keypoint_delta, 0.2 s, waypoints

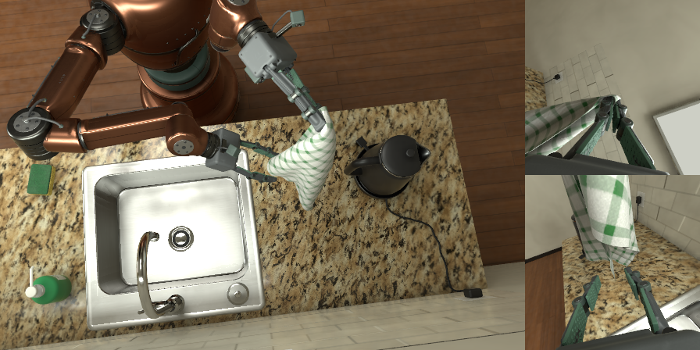R 23 1118 252, 79 59 -14, -12 -7 -99, 55. L 103 726 251, 59 5 -80, -49 -77 -41, 2. Camera 2238, 0 98 20, 100 0 0

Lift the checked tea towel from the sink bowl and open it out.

R520515496501499499501499499 L500500500502503502498497498
